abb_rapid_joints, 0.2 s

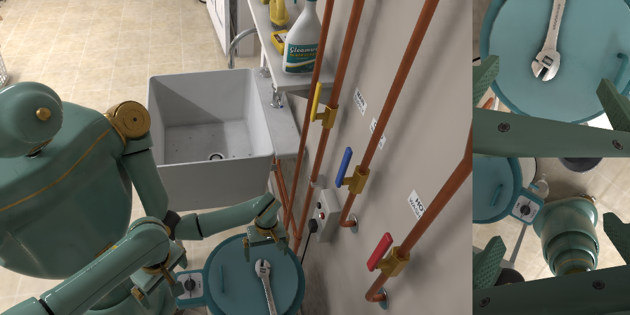R joints 116 10 -100 101 -103 96 -122, 413 16 390, 0 0 -100, 0 -100 0, 110. L joints 46 -21 50 94 106 127 46, 505 325 156, 16 -14 -98, -67 -75 0, 110. Torso joints 302. Camera 753 -139 1219, -41 52 -75, 79 61 -1
T_ROB_R: MoveAbsJ [116.4,10.0,-100.1,100.6,-103.0,96.3,-121.5], vmax, fine, tool0;
T_ROB_R: g_MoveTo 110.0;
T_ROB_L: MoveAbsJ [45.8,-21.1,50.4,93.6,105.8,127.5,46.3], vmax, fine, tool0;
T_ROB_L: g_MoveTo 110.0;
Set_torso [301.9];

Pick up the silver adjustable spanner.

T_ROB_R: MoveAbsJ [118.5,10.2,-99.4,102.2,-102.5,96.6,-120.2], vmax, fine, tool0;
T_ROB_L: MoveAbsJ [46.6,-22.0,50.4,96.4,103.7,130.0,43.6], vmax, fine, tool0;
Set_torso [277.8];
